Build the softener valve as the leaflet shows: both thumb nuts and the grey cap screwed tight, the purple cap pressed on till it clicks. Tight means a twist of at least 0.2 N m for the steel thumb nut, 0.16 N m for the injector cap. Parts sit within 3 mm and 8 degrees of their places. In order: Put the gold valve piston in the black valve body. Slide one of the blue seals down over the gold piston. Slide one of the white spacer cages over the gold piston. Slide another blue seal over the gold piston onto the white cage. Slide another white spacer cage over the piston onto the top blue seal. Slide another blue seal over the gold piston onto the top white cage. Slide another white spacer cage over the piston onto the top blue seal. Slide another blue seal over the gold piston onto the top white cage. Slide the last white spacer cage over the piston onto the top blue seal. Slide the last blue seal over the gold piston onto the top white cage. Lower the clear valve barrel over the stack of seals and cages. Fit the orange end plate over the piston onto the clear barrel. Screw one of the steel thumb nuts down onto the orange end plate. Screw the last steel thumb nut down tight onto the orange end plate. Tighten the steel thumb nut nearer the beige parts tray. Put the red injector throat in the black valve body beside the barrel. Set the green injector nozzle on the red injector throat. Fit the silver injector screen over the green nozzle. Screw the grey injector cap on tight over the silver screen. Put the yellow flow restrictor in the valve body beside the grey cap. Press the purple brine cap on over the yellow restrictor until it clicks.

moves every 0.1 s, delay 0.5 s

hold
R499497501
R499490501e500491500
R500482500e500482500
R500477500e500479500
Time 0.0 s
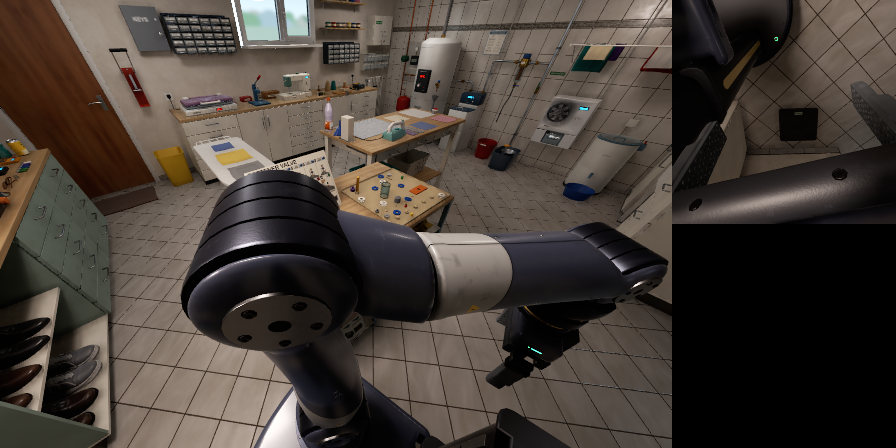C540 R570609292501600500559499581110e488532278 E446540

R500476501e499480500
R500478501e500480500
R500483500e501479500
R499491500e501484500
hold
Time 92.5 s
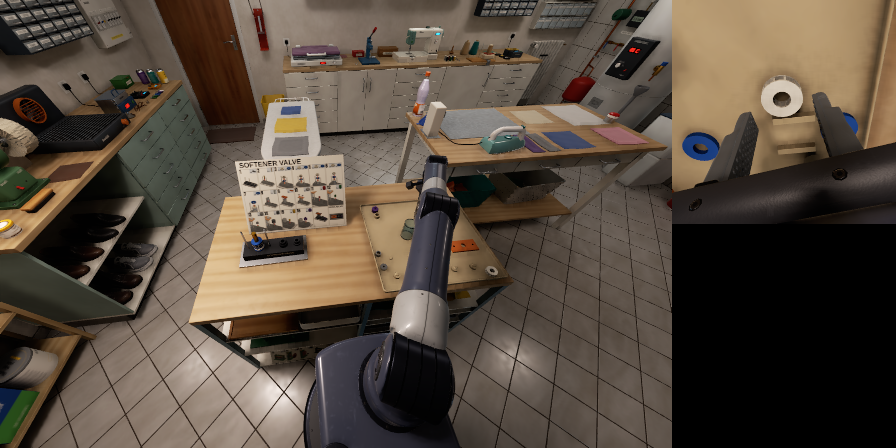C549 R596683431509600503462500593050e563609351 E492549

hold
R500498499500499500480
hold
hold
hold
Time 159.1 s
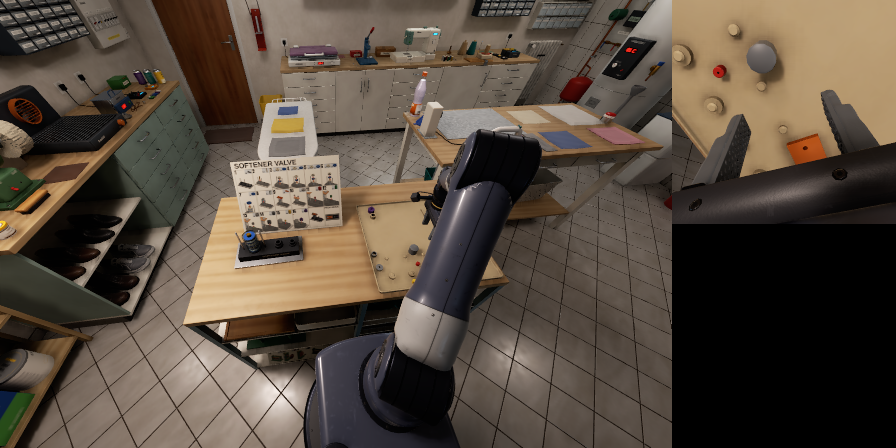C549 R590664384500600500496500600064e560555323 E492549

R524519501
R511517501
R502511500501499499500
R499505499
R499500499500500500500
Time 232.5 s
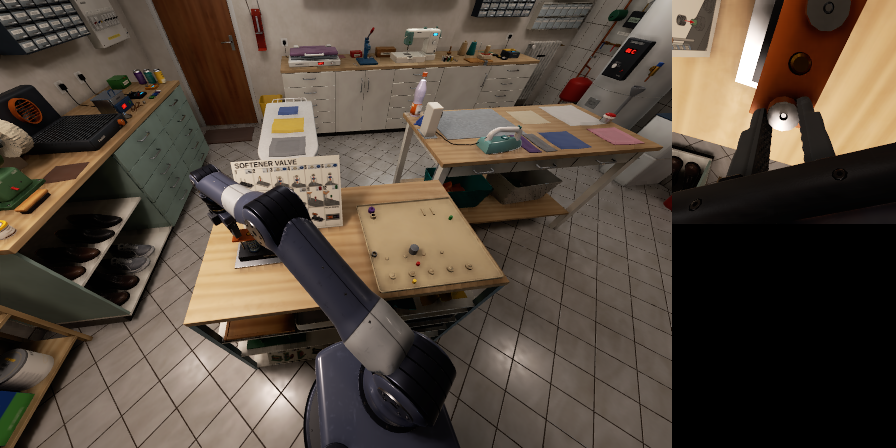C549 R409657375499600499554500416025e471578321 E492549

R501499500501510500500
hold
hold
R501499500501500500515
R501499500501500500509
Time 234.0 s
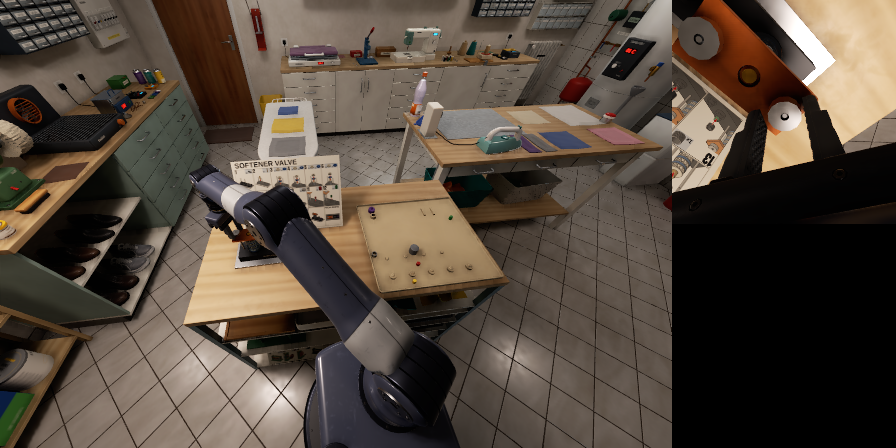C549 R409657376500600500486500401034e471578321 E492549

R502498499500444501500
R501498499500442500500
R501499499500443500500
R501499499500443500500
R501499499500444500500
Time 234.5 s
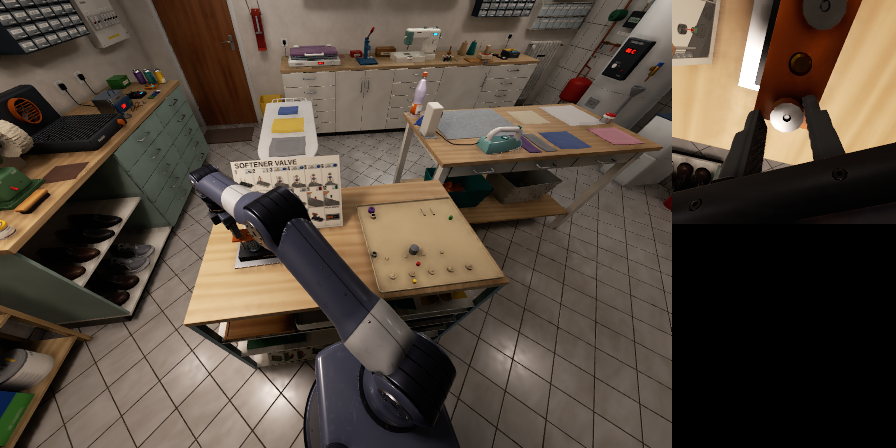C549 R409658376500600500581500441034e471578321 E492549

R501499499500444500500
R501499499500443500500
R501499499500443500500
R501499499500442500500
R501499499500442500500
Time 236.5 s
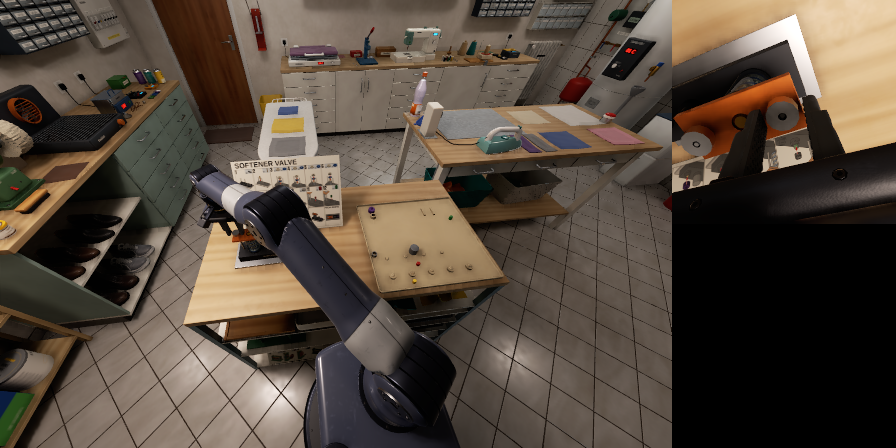C549 R409657376499600500400499492034e471579321 E492549

R500499499500508500500
R500499499500529500500
R500499499500549500500
R500499499501556500500
R500499499501557500500
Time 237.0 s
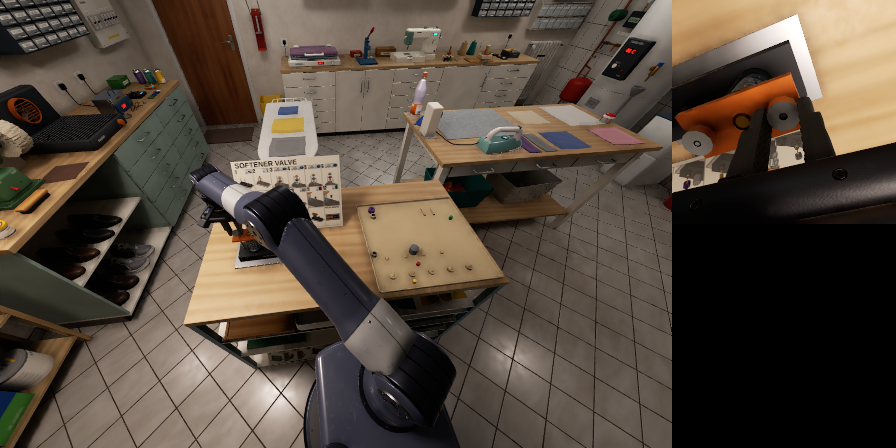C549 R409657376500600500400500492025e471579321 E492549

R500499499500557500500
R499499500500558501500
R499499500500559500500
R499499500501558500500
R499499500501557501500
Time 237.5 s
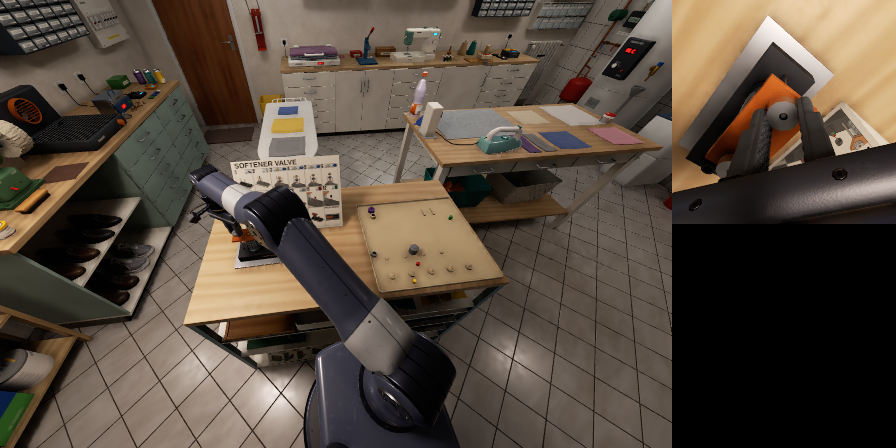C549 R409657376500600500420500560025e471578321 E492549

R499499501501557501500
R499499501501558501500
R499499501501557501500
R499499502501557500500
R499499502501558500500
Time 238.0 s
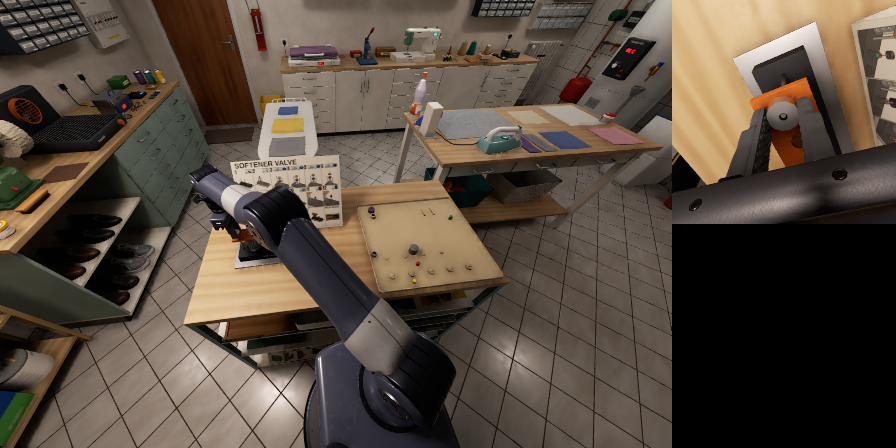C549 R410658375500600500517500599025e471579321 E492549

R500499502502559500500
R500499502502558500500
R500499502502558500500
R500499502501558500500
R501499502501558500500
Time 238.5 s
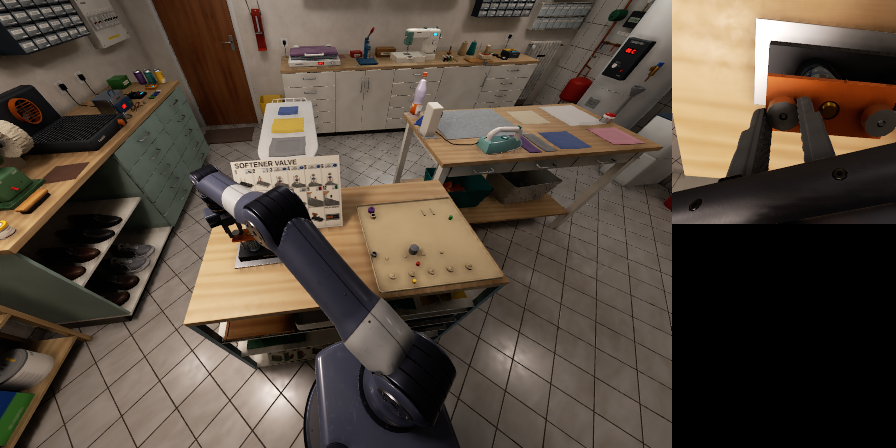C549 R409658375500600499595500531025e471579321 E492549

R501499501501558500500
R501499501501557500500
R501499501501558500500
R501499501501557499500
R501499501501550499500
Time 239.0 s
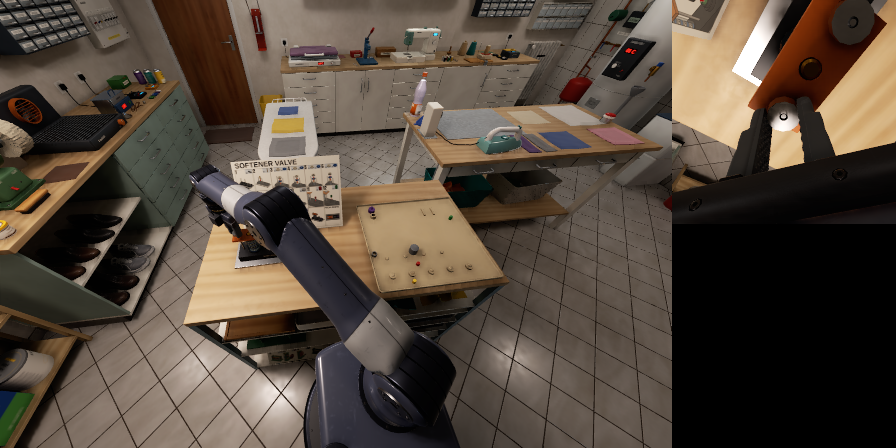C549 R409658375499600499571500429025e471579321 E492549

R501499500501528500500
hold
hold
R501499500501500500514
R501499500501500500509
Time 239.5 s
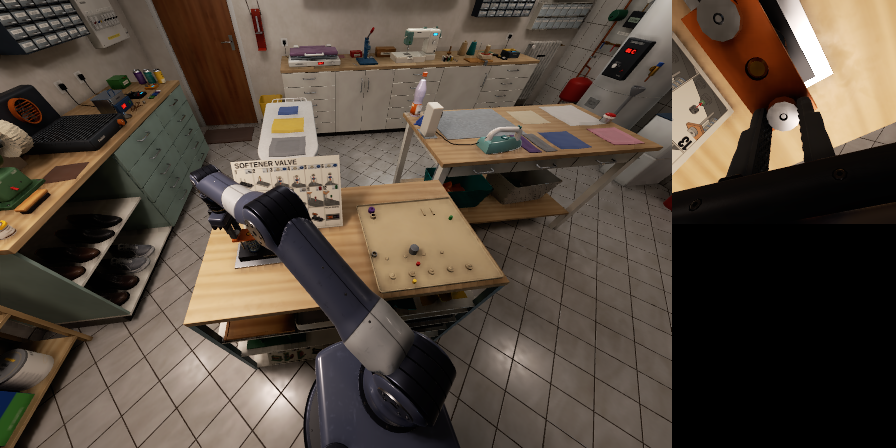C549 R409658376500600500472500404025e471579321 E492549

hold
hold
hold
hold
R502499499500500500505
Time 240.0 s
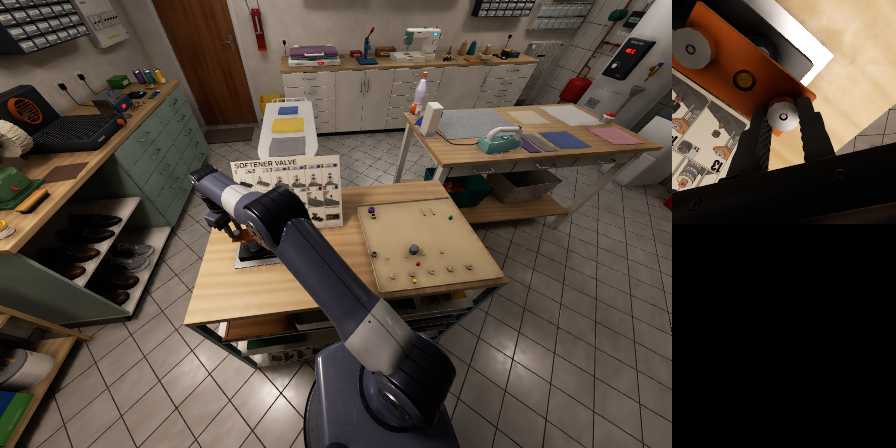C549 R409658376500600500457500410034e471579321 E492549

hold
hold
R501499500500483500500
R501499500500459500500
R501499499500446501500
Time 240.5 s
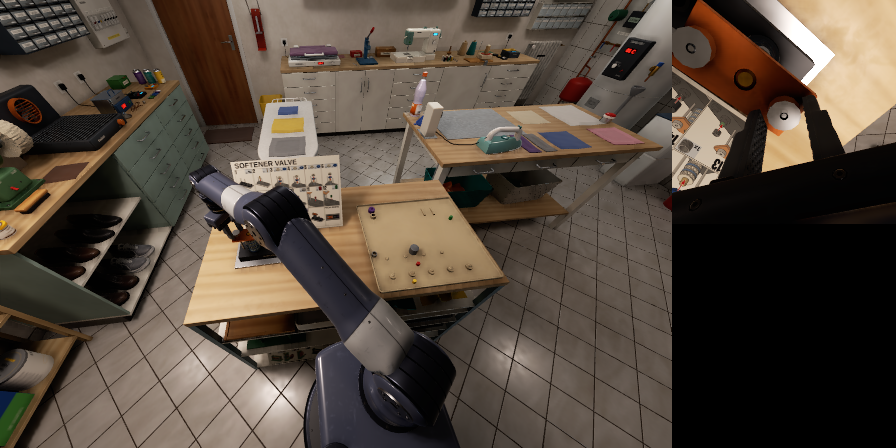C549 R409658376500600500457500410034e471578321 E492549

R501499499499445501500
R501499499500444500500
R501499499500443500500
R501498498500444500500
R502499499500444500500
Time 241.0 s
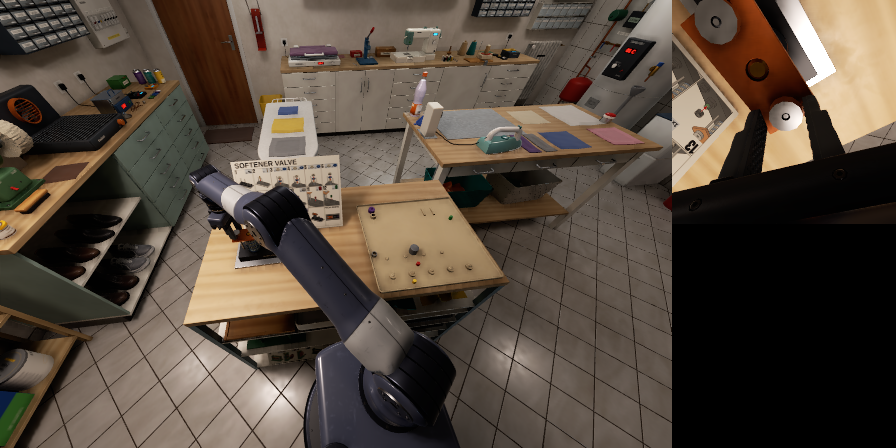C549 R409658376499600501508501400034e471578321 E492549

R501499499500443500500
R501499500500443500500
R501499499500443500500
R501499499500443500500
R501499499500443500500
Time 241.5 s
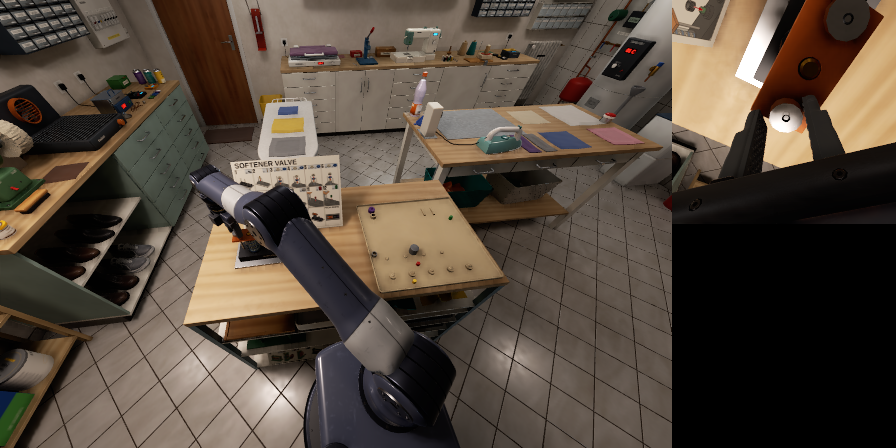C549 R409658376499600500591501460034e471578321 E492549

R501499499500443500500
R502499499500443500500
R502499499500444500500
R501499499500444500500
R501498499500444500500
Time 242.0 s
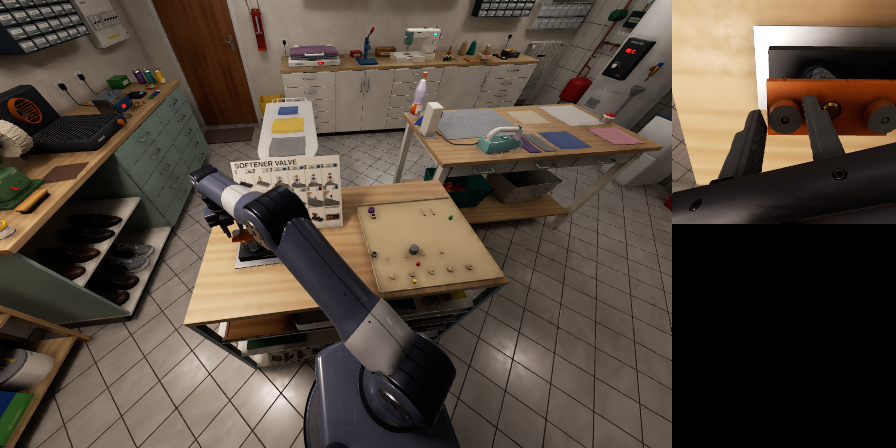C549 R409658376499600500578500562034e471578321 E492549

R501499499500443500500
R501499499500442500500
R501499500500443500500
R501499499500443500500
R501499499500443500500
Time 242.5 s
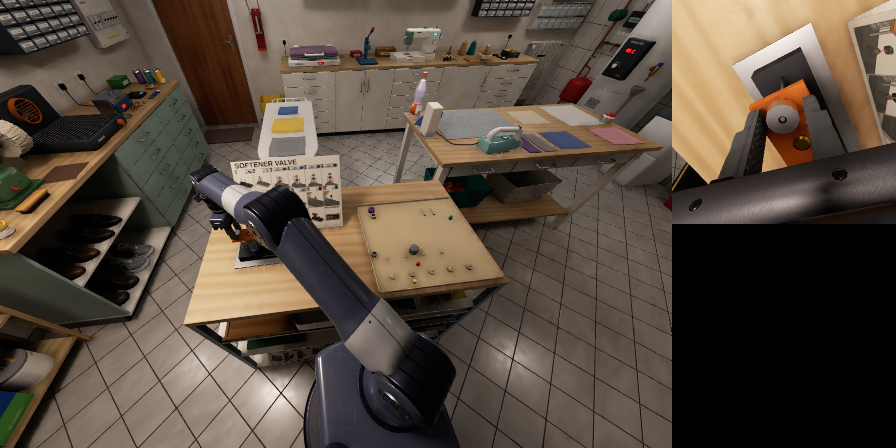C549 R409658376499600500482500598034e471578321 E492549

R501499499500443500500
R501499499500460500500
R501499499500483500500
hold
hold
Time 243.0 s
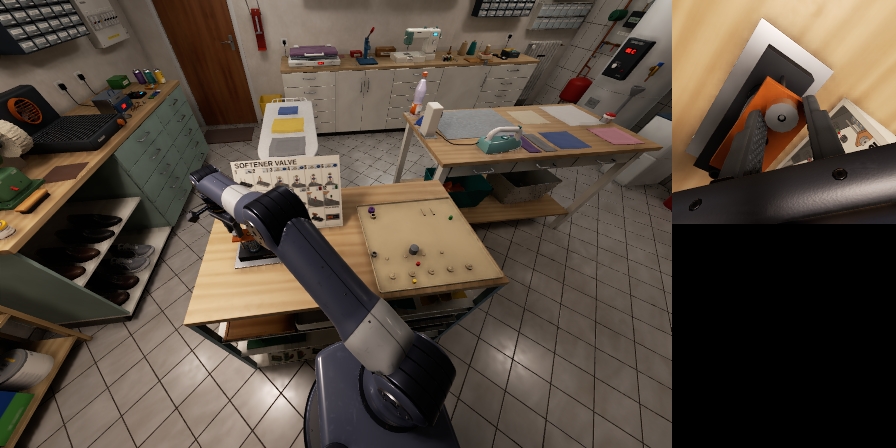C549 R409658376500600500405499530034e471579321 E492549

R502499500500501501481
hold
R501498499
hold
hold
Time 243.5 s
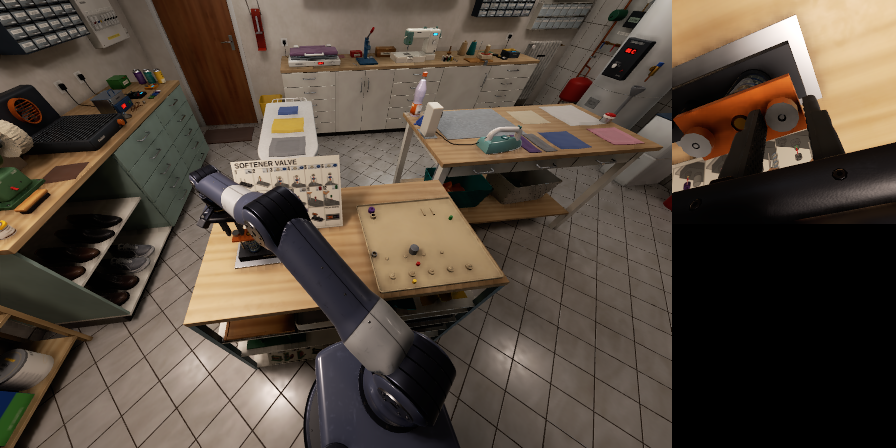C549 R409658376500600500400500493034e471579321 E492549

R501498499500517500500
R501498499500541500500
R500499499500554500500
R500499499500556500500
R500499499500557500500
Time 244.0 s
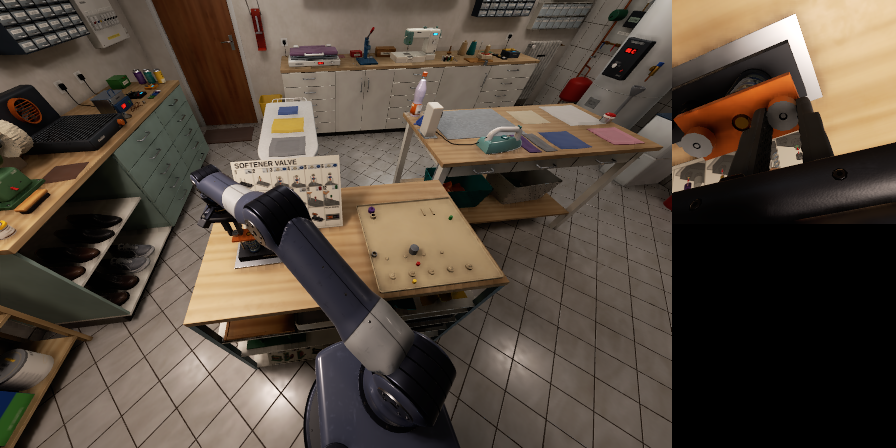C549 R409658376499600500400499494023e471578321 E492549

R499499499500558500500
R499499499500558500500
R499499500500557500500
R498499500500558500500
R498499501500556500500
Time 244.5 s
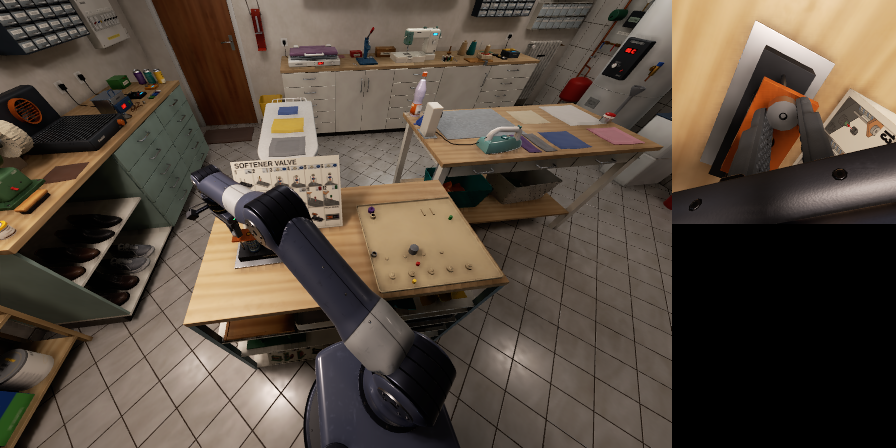C549 R409658376499600500436499577023e471578321 E492549

R498499501501557500500
R498499501501557501500
R499499502501558501500
R499499502502557501500
R499499502502557500500
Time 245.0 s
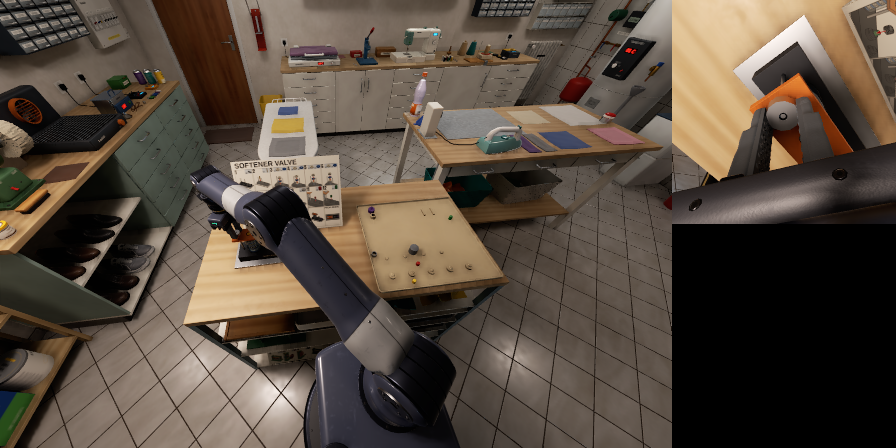C549 R410658375500600499539500592023e471579321 E492549

R499499502502557500500
R500499503501556500500
R500499503501557500500
R501499502501558500500
R501499502501558500500
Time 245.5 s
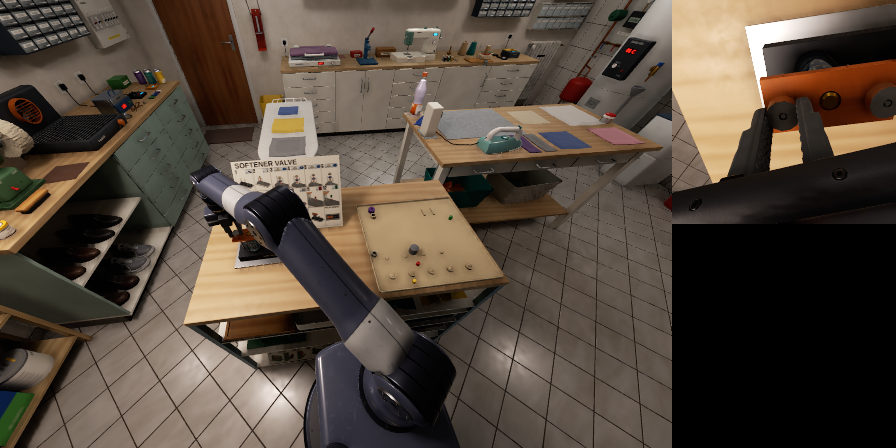C549 R409658375500600499600500508023e471579321 E492549

R502499502501558499500
R502499502501558499500
R502499501501558499500
R502499501501556499500
R502499501501540499500
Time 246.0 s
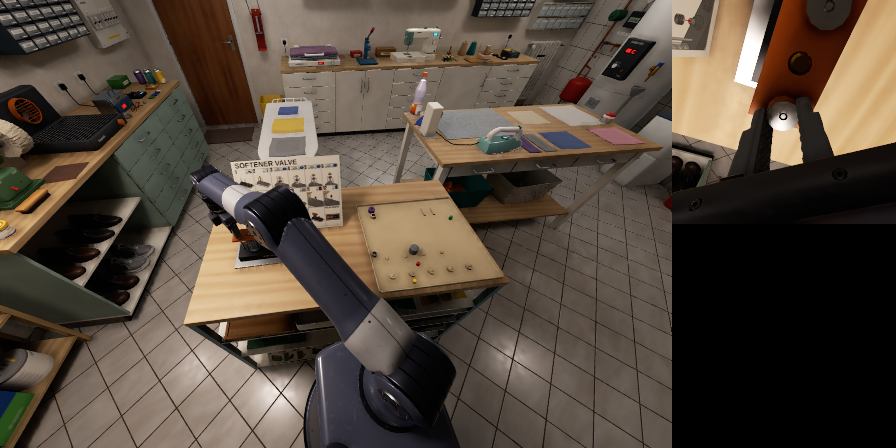C549 R409658375499600499554500416023e471579321 E492549

R502499500501516499500
hold
hold
R502499500500500500515
R502499500500500500510
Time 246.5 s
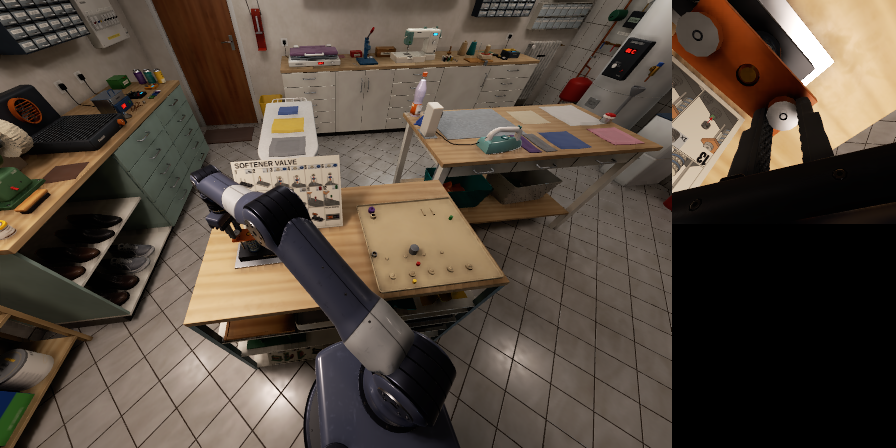C549 R409658376499600500460499408023e471579321 E492549

hold
hold
R501499499501493500500
R501499499500471500500
R501498499500451500500
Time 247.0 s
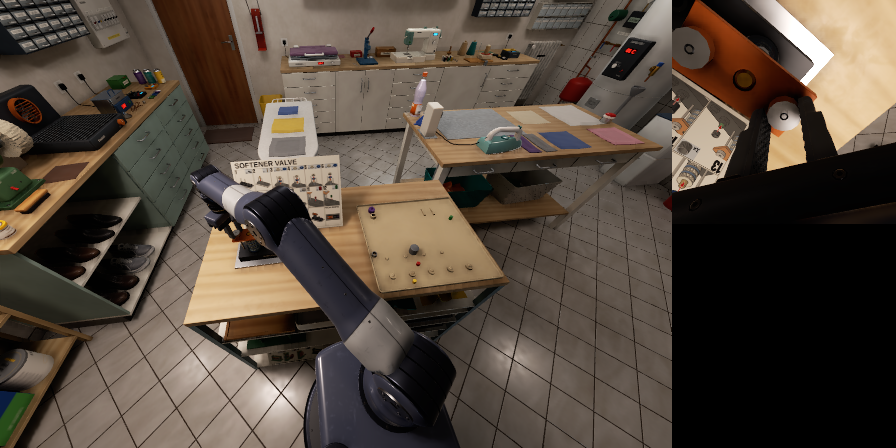C549 R409658376499600500457499410033e471579321 E492549

R501499499500445500500
R501499499500443500500
R501499499500443500500
R501499499500444500500
R502499499500443500500
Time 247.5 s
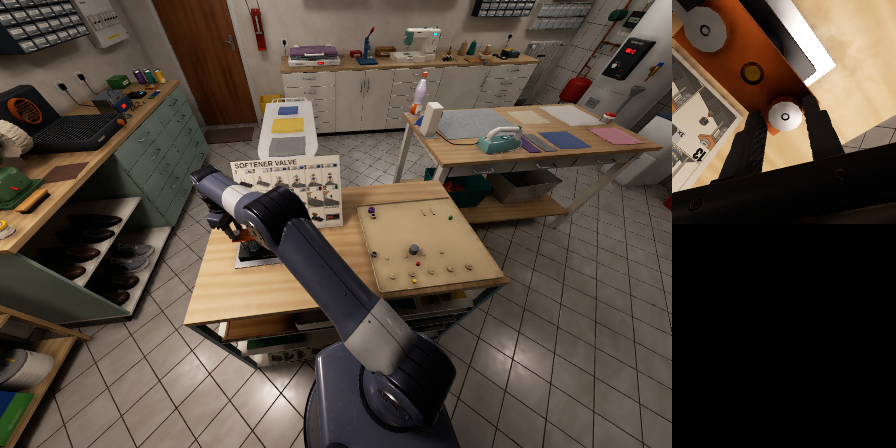C549 R409658376499600500496500400033e471579321 E492549

R502499499500444500500
R501498499499444500500
R501499499499443500500
R501499499500443501500
R501499499500443501500
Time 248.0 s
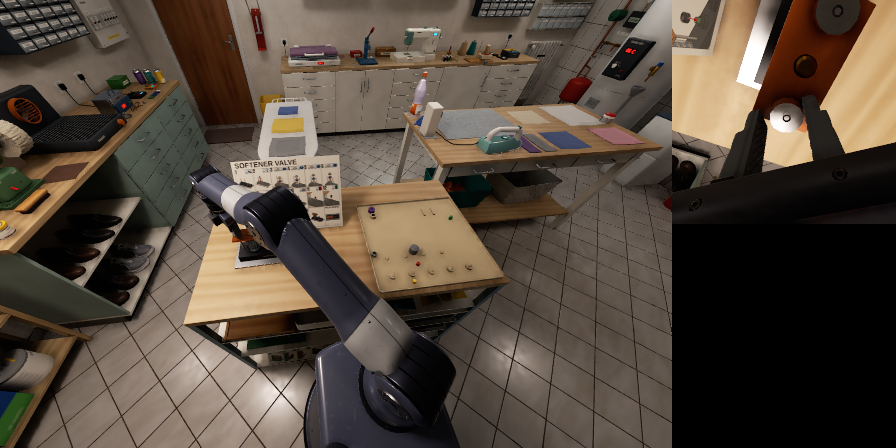C549 R409658376500600501587500450033e471579321 E492549

R501499499500443500500
R501499500500443500500
R501498499500443500500
R502499499500443500500
R501499499500443500500
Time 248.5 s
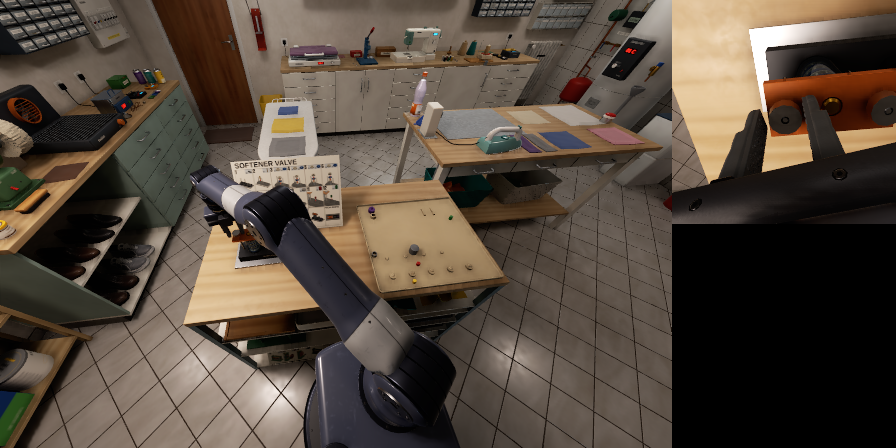C549 R409658376499600500585501553033e471578321 E492549

R501499499500443500500
R501499499500444500500
R501499499500443500500
R501499499500443500500
R501499499500444501500
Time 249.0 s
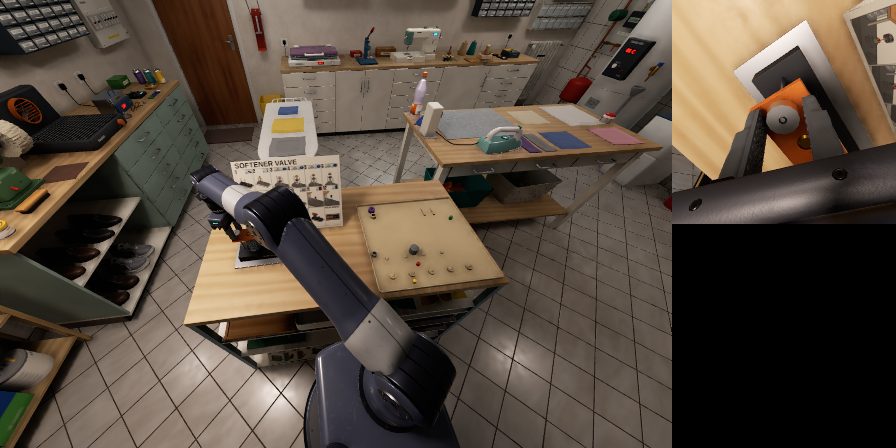C549 R409658376499600500492500600033e471579321 E492549

R502499499500444501500
R502498500500451500500
R501499500500471500500
R501499499
hold
